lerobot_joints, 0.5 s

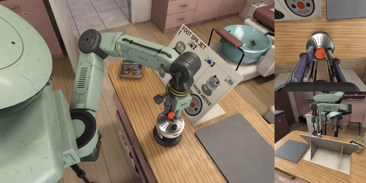R joints -69 114 64 122 -124 -98 -57, 571 -6 157, 0 0 -100, -8 -100 0, 41. Torso joints 618. Base. Camera 294 -310 752, 25 60 -76, 92 -39 0
{"j1.pos": -68.5, "j2.pos": 113.7, "j3.pos": 63.9, "j4.pos": 121.6, "j5.pos": -124.0, "j6.pos": -97.7, "j7.pos": -56.5, "grip.pos": 34, "t1.pos": 617.9, "forward.pos": 0.0, "left.pos": 0.0, "turn_left.pos": 0.0}

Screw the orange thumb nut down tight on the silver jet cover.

{"j1.pos": -69.1, "j2.pos": 114.9, "j3.pos": 64.4, "j4.pos": 121.6, "j5.pos": -124.6, "j6.pos": -96.6, "j7.pos": -125.8, "grip.pos": 34, "t1.pos": 618.0, "forward.pos": -0.1, "left.pos": 0.0, "turn_left.pos": 0.0}
